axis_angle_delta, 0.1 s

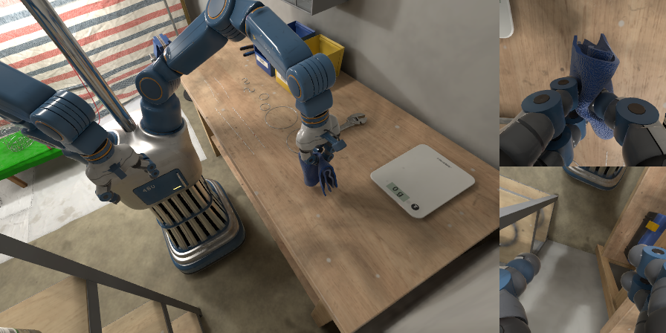R 370 0 185, 0 0 -100, -30 95 0, 79, tips 0 -51 116, 15 51 117, -15 50 118. L 534 449 146, 15 9 -98, 5 -100 -8, 0, tips 0 15 117, 14 -9 120, -20 -5 118. Camera 825 170 642, -58 18 -80, 47 87 -14

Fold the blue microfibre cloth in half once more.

right position: 0.0 0.0 0.0; gripper: 8.0; thumb: 0.0 0.0 0.0; index: 0.0 0.0 0.0; middle: 0.0 0.0 0.0
left position: 0.2 0.1 -0.1; rotation: 0.23 0.09 -0.97 9.0; thumb: 0.0 -1.7 -1.1; index: 0.1 1.4 -0.8; middle: 0.4 1.0 -0.7
